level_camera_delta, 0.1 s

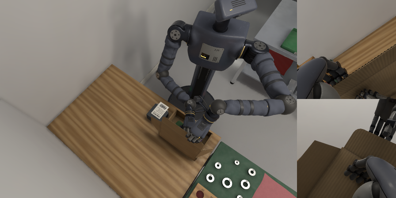R 199 1185 310, -10 57 -81, -6 -82 -57, 67, tips 15 6 125, 21 88 126, 4 87 126, -12 87 121, -26 88 110. L 184 1037 311, -9 99 5, 65 2 76, 47, tips 15 -17 124, 21 -79 125, 4 -79 126, -13 -78 122, -27 -79 109. Base. Camera 1386, -4 89 44, 100 5 0

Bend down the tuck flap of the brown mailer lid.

R498501498501500500501t500500500i500501500m500501500r499501500l498502499 L504502505502499499497t500500499i500503500m500503499r500500500
